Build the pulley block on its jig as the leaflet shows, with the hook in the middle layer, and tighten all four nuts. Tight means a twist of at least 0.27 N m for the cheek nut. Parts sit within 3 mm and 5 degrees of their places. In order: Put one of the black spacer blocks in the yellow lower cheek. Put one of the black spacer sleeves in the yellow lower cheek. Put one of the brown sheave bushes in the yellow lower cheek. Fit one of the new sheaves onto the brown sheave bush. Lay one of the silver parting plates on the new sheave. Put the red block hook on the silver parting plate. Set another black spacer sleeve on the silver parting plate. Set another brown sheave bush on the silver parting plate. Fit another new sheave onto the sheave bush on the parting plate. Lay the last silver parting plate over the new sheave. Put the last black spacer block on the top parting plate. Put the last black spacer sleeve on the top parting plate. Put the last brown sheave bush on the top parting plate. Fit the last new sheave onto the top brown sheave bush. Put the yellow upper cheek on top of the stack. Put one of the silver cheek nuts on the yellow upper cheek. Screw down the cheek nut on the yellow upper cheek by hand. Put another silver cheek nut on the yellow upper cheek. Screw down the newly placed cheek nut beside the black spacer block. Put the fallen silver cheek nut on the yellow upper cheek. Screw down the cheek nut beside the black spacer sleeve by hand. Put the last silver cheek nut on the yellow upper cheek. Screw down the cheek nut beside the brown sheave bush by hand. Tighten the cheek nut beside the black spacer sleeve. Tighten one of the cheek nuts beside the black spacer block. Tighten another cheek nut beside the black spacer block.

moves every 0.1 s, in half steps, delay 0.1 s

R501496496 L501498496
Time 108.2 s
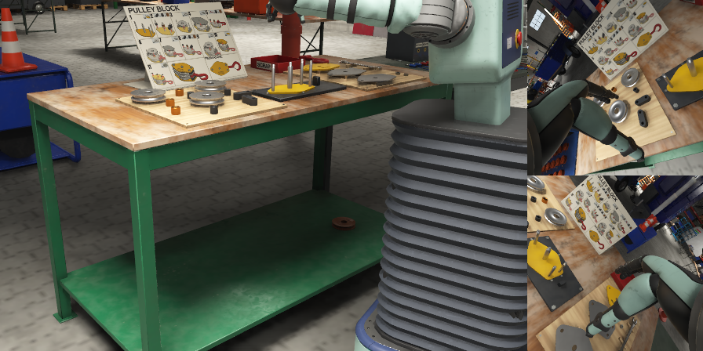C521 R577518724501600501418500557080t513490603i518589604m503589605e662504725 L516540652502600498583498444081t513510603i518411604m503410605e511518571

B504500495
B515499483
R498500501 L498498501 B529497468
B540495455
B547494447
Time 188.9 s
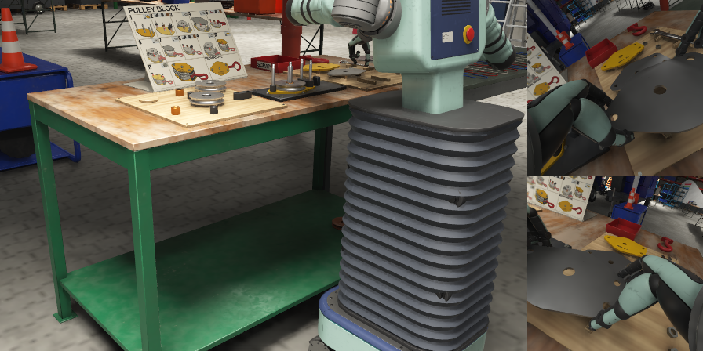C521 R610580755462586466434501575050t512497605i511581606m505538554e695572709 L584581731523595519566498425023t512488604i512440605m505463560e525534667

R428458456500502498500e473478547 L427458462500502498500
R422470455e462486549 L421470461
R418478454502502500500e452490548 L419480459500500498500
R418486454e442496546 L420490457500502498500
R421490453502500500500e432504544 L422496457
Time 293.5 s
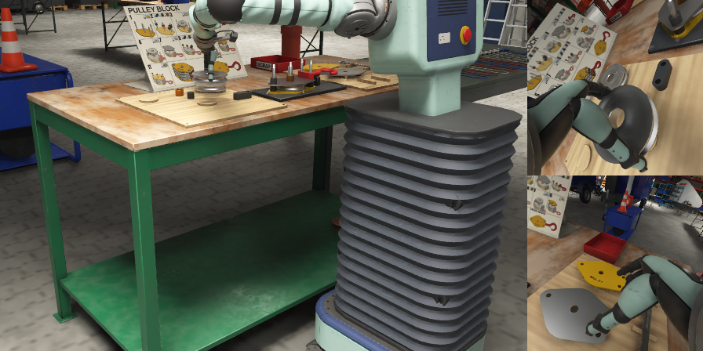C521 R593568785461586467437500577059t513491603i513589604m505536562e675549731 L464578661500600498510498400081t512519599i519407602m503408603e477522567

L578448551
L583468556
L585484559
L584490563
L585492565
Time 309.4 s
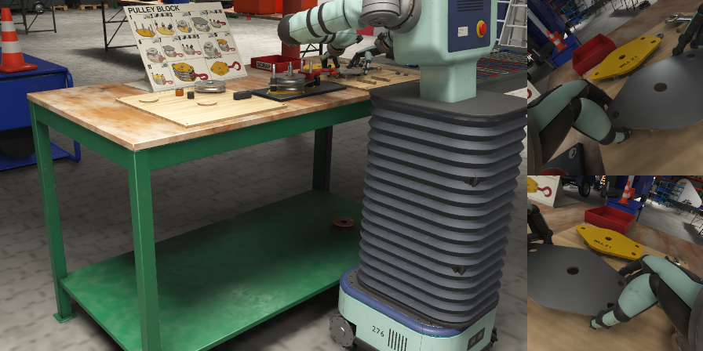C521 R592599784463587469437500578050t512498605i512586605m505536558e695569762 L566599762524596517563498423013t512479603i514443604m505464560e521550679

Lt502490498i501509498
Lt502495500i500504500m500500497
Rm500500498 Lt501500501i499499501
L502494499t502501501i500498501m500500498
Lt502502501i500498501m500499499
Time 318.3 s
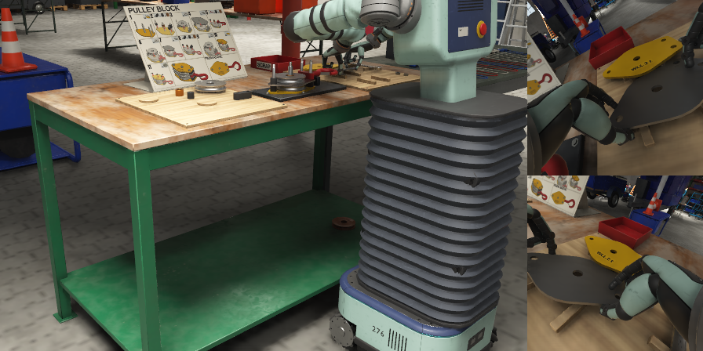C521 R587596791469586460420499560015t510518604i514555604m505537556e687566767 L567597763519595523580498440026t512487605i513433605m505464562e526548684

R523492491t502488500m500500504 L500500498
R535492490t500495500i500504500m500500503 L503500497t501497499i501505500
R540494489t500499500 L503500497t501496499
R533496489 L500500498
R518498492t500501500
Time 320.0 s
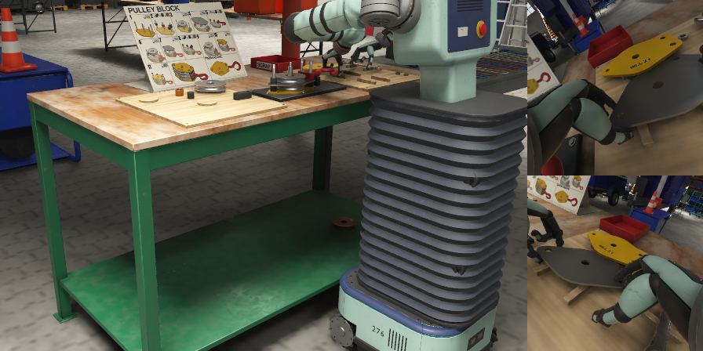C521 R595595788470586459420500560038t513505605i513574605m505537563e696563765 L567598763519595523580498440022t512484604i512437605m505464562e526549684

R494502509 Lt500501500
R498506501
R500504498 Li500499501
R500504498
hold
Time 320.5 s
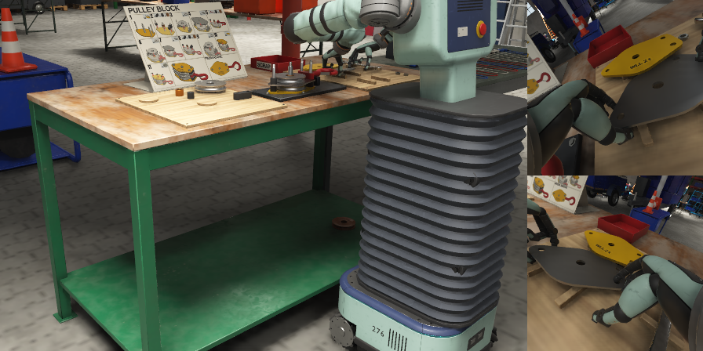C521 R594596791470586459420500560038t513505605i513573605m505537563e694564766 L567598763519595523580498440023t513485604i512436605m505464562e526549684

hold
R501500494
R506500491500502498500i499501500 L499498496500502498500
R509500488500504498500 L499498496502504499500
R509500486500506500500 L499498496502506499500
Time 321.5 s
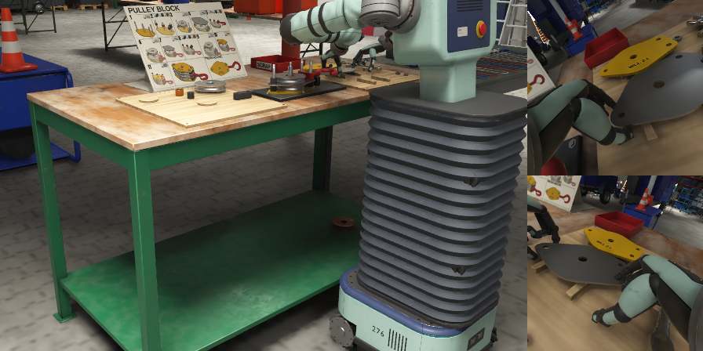C521 R598597786466586463426500567039t513505605i512576605m505537563e701564762 L566598762524594524575498433023t512485604i512435605m505464562e522550680

R510498474500510500500 L497498493503508497500i501502500
R511498472498510500500i501495501 L497498493503510497500i501503500
R509496471498508500500 L496496493505510497500
R506496473500508500500i501497501 L496496493505510497500
R506496473500508500500 L495498495503508497500
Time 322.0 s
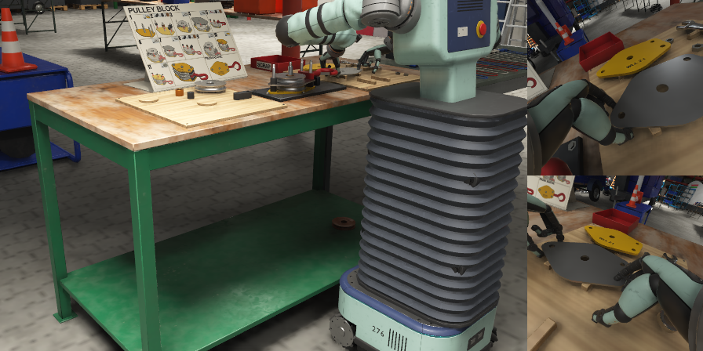C521 R601597780463586465432500573038t513505605i512573605m505537563e705564760 L565599761528593525569498428023t512486604i513436605m505464562e519550676

R504496476500506500500 L497498495503506497500
R503496480500504500500i501499500 L499498496503506497500t501499500
R501496486500502500500
Lt502499500
Ri501500500
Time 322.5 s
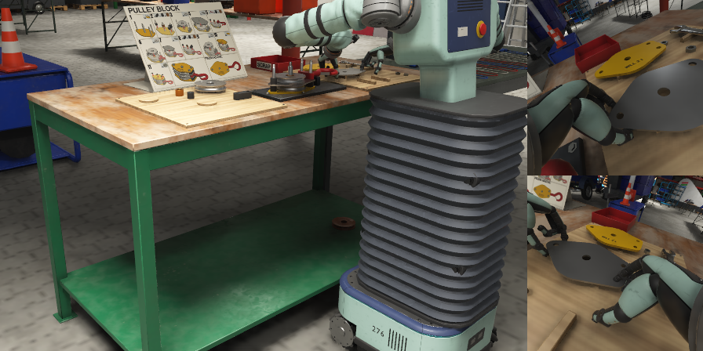C521 R602597775461586467436500577037t513505605i512572606m505537563e707565757 L565599761532591525565498424024t512486604i513436605m505464562e517551674

hold
Ri501501499
R499494498
R499488498 Lt502498500
R500484498i502501500
R500482502i502501500 Lt502498500i500503500
R493484523497500505500i502501501 Lt502498500
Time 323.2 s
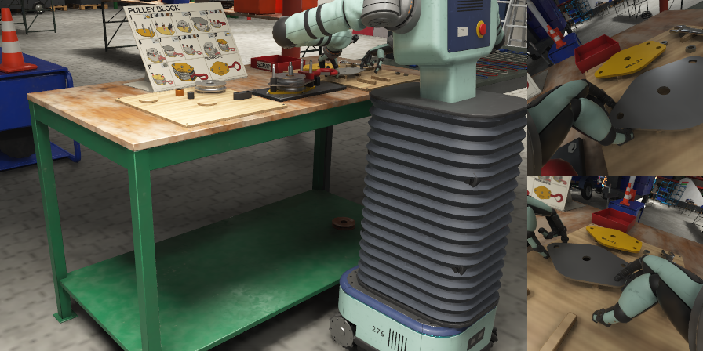C521 R602595775461586467436501577037t513505605i513573605m505537563e707564758 L565599761532591525565498424024t512486604i513436605m505464562e517551674

R484490543494502509500 Lt502498500
R482500551i500501500
R484506552500500502500i499500500 Li501502500
R490512535 Lt501497500
R494518515i499500500
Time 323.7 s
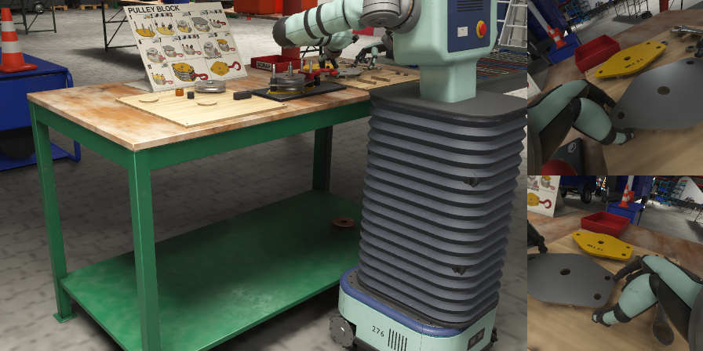C521 R598596788458583464436501577038t513505605i513574605m505537563e701564762 L565599761532591525565498424023t513486605i513437605m505464562e517551674

R495516503 Li500501500
R497510497
R496504493
R494500492 Lt500498500
R494496490 L500496498
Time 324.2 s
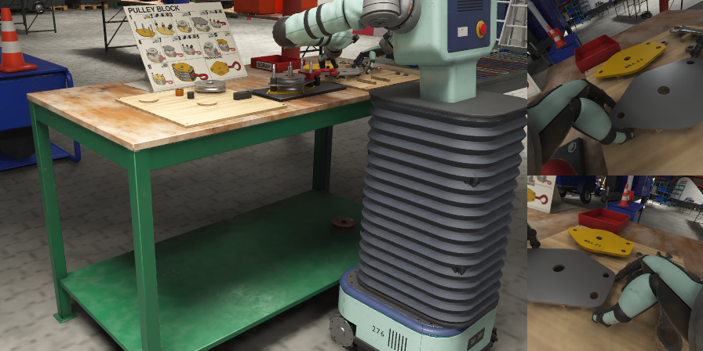C521 R596599788458583465436500577038t513505605i513574605m505537563e700566761 L565599761532591525565498424023t513486605i513436606m505464562e517551674

R494496490
R494496490 L502496499
R494496490 L504498499
R492496490i501498501
Ri502497501 L502498500
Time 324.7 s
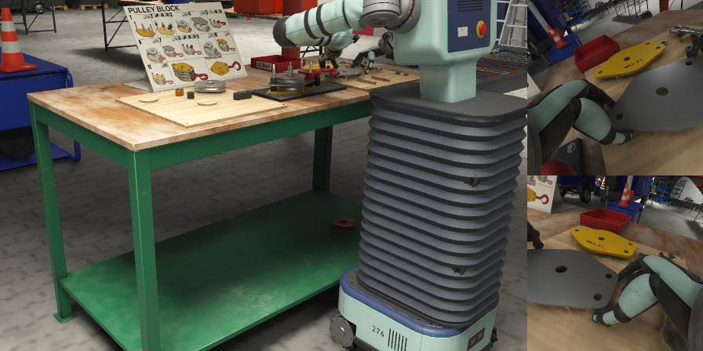C521 R595599787458583465437501577039t513504605i511576605m505537563e699567761 L565599761532591525565498424023t512486605i512436605m505464562e517551674

R495496495t500502500i502495501 Lt502497499
Rt501510500i502488500m500500498
Rt502517499i503481499m500500497 Lt503496499
Rt502521498i503478498
Rt501516499i502485499m500500497
R497496495m500500497 L502496499t504496500
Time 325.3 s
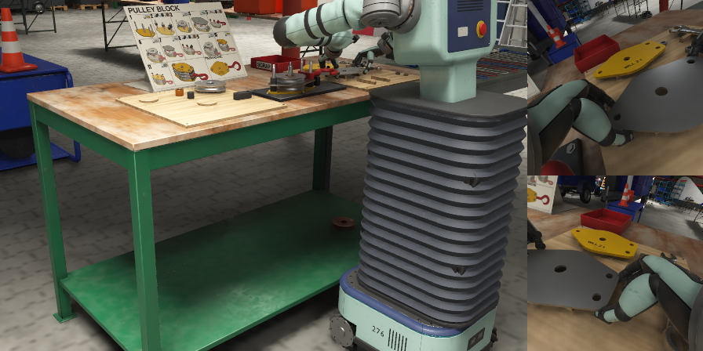C521 R595599787458583465437501577023t513514604i513563605m505537560e698567761 L565599761532591525565498424024t512486604i512435605m505464562e518551674

R497494495t500504500i500496500
Ri500497500m500500497 L504494499t504495500
R497492493t501502500 Li501503499
L502492499
R497490495t501500500i501499500m500500501 L502490499
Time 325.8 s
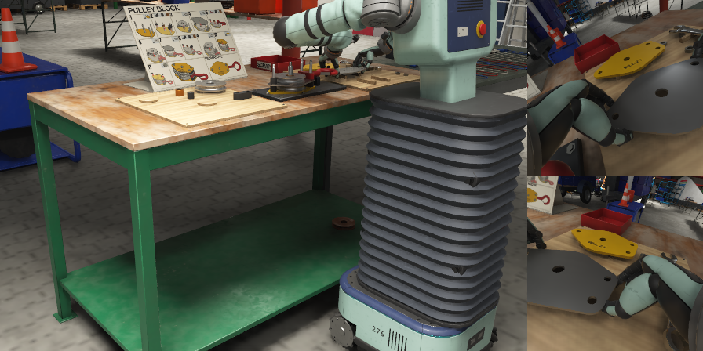C521 R595599787458583465437501577013t512521604i512558605m505537556e699567762 L565599761532591525565498424024t512486604i512435605m505464562e518551674

R499488496m500500502e494504501 L502488499t505496501
R499488494t501499500i501500500 L502488499
R497488493m500500502 L502488499i501504500
R497488495m500500502 L502488499
Rm500500502 Lt505495499
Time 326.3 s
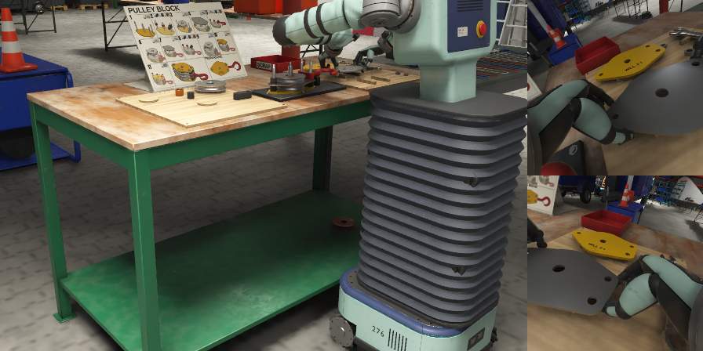C521 R595598787458583465437500577015t511520604i512559605m505537557e698567761 L565597761532591525565498424024t512486605i513435605m505464562e517550674

Rm500500502
Li501505500
hold
hold
R499498496 L502498499
R499500496500500500500i500499500m500500501 L502500499
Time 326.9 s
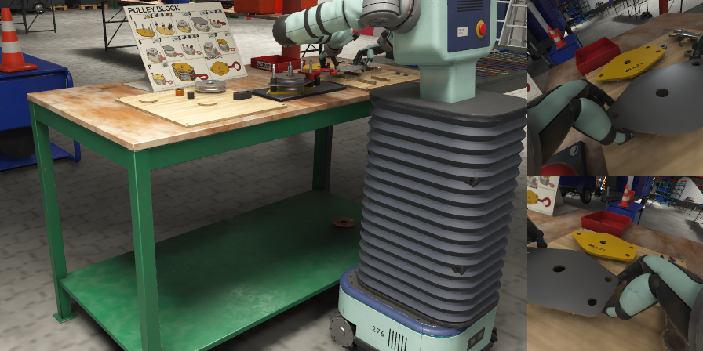C521 R595597787458583465436500577015t511520604i513559605m505536560e698567762 L565597761532591525565498424023t513485604i513435605m505464562e517550674

R500502498 L503502497
R502502499 L503502497
R502500499 L503502497i500505500
R504498499 L503500497
R502498499
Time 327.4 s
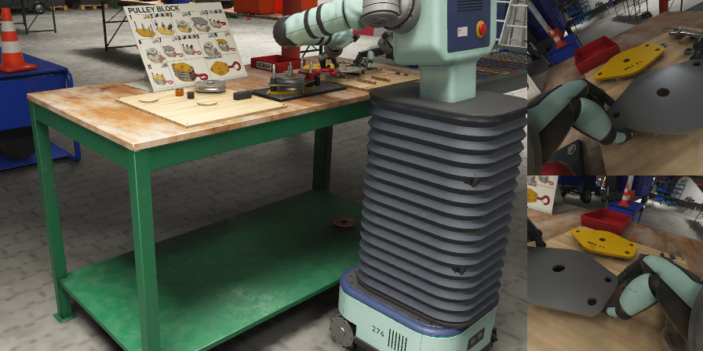C521 R595599787458583464436501577016t511520604i512560605m505536561e699567761 L565598761532591525565498424023t514485604i513436605m505464562e518551674

hold
hold
R502496499t501500500 Lt501496500
R505496497t501496501i500503501 L499496498i500503500
R507496496t501488501i500511501m500500501 L497496495
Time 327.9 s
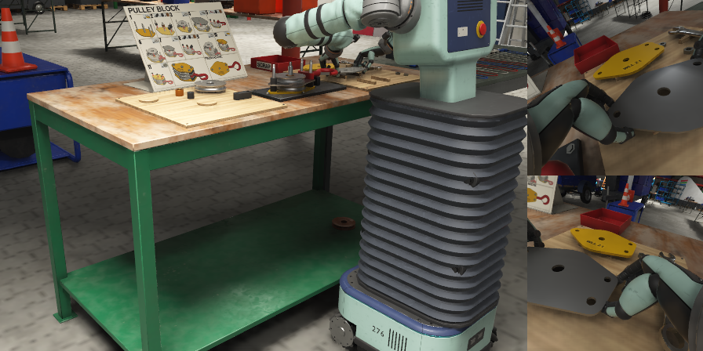C521 R596599787458583464436501577016t512519604i512560605m505536561e699567761 L565598761532591525565498424022t515485605i513437606m505464562e518551674

R507496496t501483501i500516501m500500502 Lt500497500
Rt501484500i501514500
R501496496t501486499 Lt500498499
R501496496t501490499i500502499 Li501502499
Rt502493499 Lt501499499
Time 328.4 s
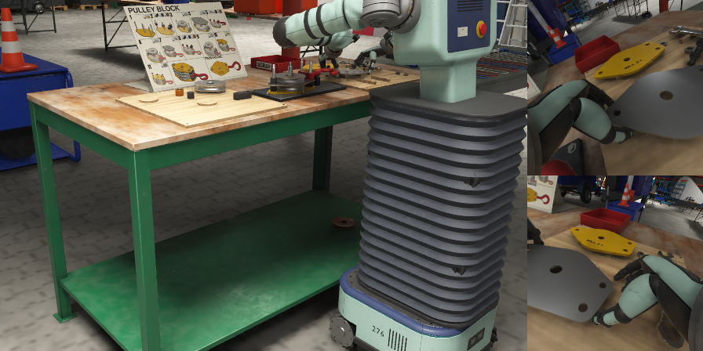C521 R597599787458583464436501577042t511502604i513577606m505536562e700567761 L565598761532591525565498424021t513484604i513437606m505464562e517551674

hold
Rt502499500 Lt501500500
R501496496t501501500 L500496498500502500500i500501500
R506498493500506500500t501502500 L500496498500506500500i499500500
R513498489500512500500t501503500 L500498498500512500500t501500501
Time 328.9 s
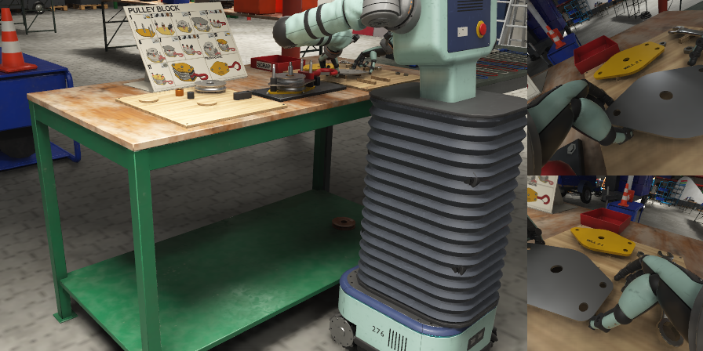C521 R597599787458583465437501578046t513497604i512576605m505536562e701567761 L565598761532591524564498423021t513484604i513438605m505464562e517551674

R514498485500514500500t500503500 L499498498500516500500e493488496
R512496484500516500500t499503500 L499496498502516500500t500500501i501500500
R508496483500514500500 L500496498502514500500i501500500
R501498486500510500500t499502501 L500496498500510500500i501500500
R496498489500506500500 L498496500500506500500t500500499
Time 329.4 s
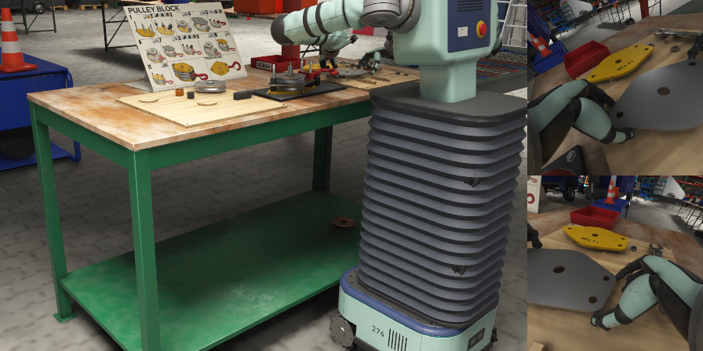C521 R600599784453583470448501585043t513501604i512576605m505536562e704569757 L565599761535591520553499415023t513485605i513436605m505464562e516549673

R492496490
R490498491
R492498492
R492498492i501499501
Rt501502500
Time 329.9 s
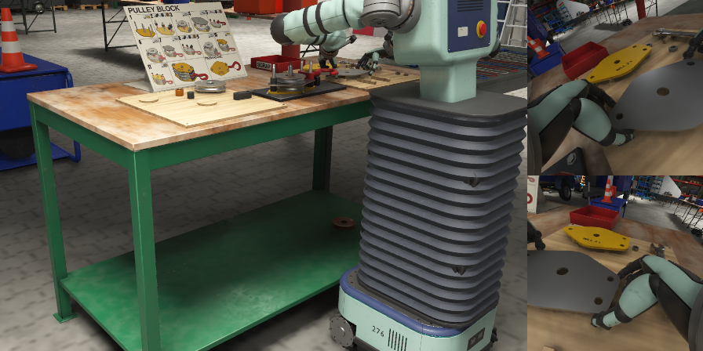C521 R598599782453583471449501586044t511500604i512578605m505536562e702571756 L565599761535591520552499414025t512487604i513435605m505464562e515549673

R495498495t502503500 Lt501498500
Rt502502500i501496500m500500499
hold
Ri501497500m500500498 Lt502497500
Rt501503501i500497501
R499496496t501504501i500496501m500500498 L503494497i500502501
R497496495i501495501m500500498 L504494499
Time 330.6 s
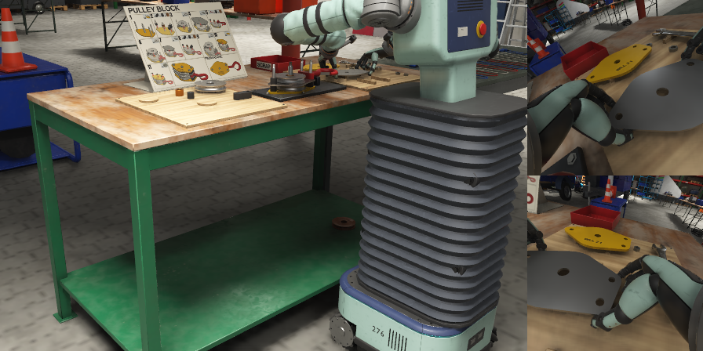C521 R598599782453583471449501586045t511499604i512578605m505536561e702571756 L565599761535591520552498414024t512486604i513435605m505464562e515549673

R497494495m500500498 L504494499t503497500
Rt502505501m500500498 L504494499
R499492496 L504492499
R499490496 L504490499t505497500i501504499
R499490496 L502490499
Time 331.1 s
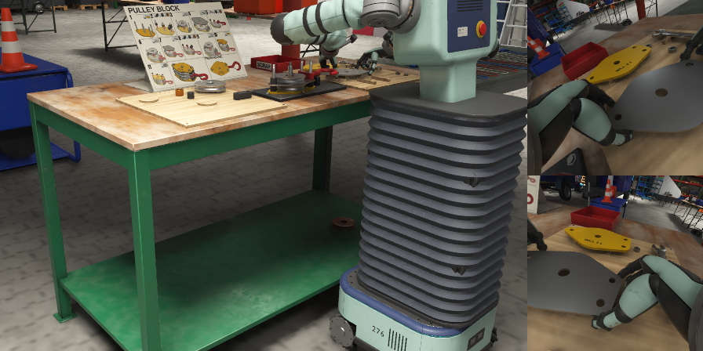C521 R597599782453583471449501586045t510499604i511578605m505536558e702571757 L565598761535592520552499414025t511486604i512434606m505464562e516549673

R499490496 L502488499t505496500i501504499
R497488495 L502488499
R497488495 L502488499
Lt505495500
Rt504505501
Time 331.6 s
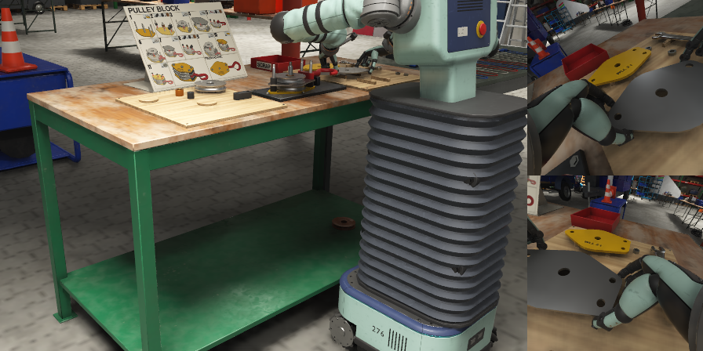C521 R597597782453583471449501586045t510499604i511578605m505536558e702570757 L565596761535591520551499414024t512486604i512435605m505464562e515547673

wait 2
R499476496t504508501i501493501m500500499 L503480497t505495500i501504499
R497458495m500500498 L503462497i501504500
R494442492t505508501i501492501 L499444494
R491432488t503508500m500500498 L494434488
R480428479502496499500m500501498 L486432480500498500500e482452490
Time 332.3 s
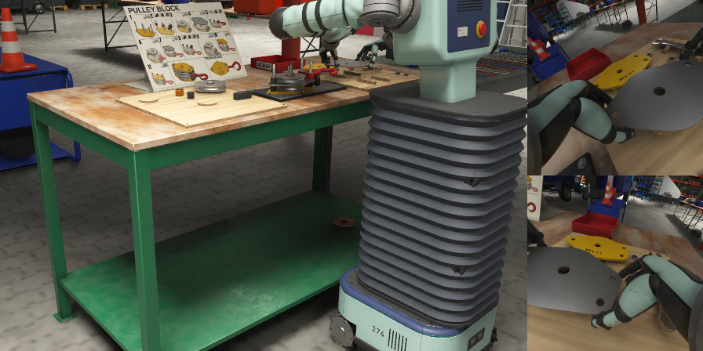C521 R597590782453583471449501586044t512500605i511577606m505536556e702567760 L565590761535591520552499414022t514485605i513436605m505464562e514543673

R472432471 L478436470500496498500t502496500e476452478
R464442461500496500500 L471444458
R458454451500496500500 L466452451500498500500t501497499
R453464446500496500500t501503501 L461462446500496500500
R451472445500496500500t501502501i501496500 L460472441t501497499
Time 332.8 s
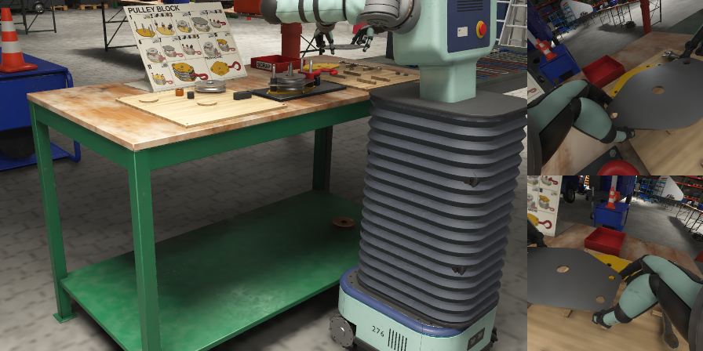C521 R588574772454584471447501585040t512504604i511575606m505537554e690561769 L557574751535591522554499416022t514485605i513436605m505464562e505531661

R451480445500494500500 L459482439499496498500
R454486444500494500500t502505500 L459488437t501497500
R452490442500496500500 L457492439500498500500
R450492443500496500500t502507500i501496500 L454494440500496500500t500498500
R450494443502494500500t502504500i501496500e422516498 L454496442
